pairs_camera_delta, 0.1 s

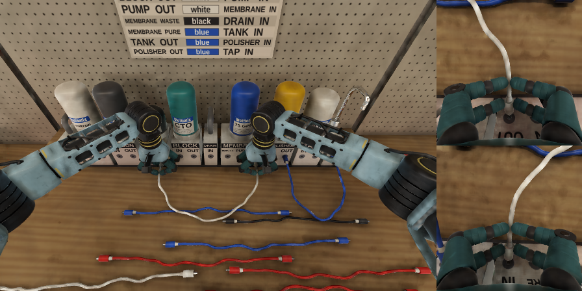R 122 83 659, 0 69 73, -100 4 -4, 1, tips 19 -7 109, 19 10 109, -19 13 108, -19 -14 108. L -185 83 660, 0 69 72, -100 -1 1, 1, tips 19 8 109, 19 -9 109, -19 -13 109, -19 13 109. Base. Head 0 45. Camera 569, 0 -71 -71

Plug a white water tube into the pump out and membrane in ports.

R: position x=+0 y=-3 z=+3 rotation rx=+0.1 ry=+0.0 rz=+0.0 grip=-1 thumb thumb_x=+0 thumb_y=+3 thumb_z=-2 index index_x=+0 index_y=-4 index_z=-3 middle middle_x=+0 middle_y=-4 middle_z=-2 ring ring_x=+0 ring_y=+4 ring_z=-2 | L: position x=+0 y=-4 z=+3 rotation rx=+0.1 ry=+0.0 rz=+0.1 grip=-1 thumb thumb_x=+0 thumb_y=-3 thumb_z=-2 index index_x=+0 index_y=+5 index_z=-2 middle middle_x=+0 middle_y=+3 middle_z=-2 ring ring_x=+0 ring_y=-4 ring_z=-2 | base forward=+0 left=+0 turn_left=+0.0 | head pan=+0.1 tilt=-0.1
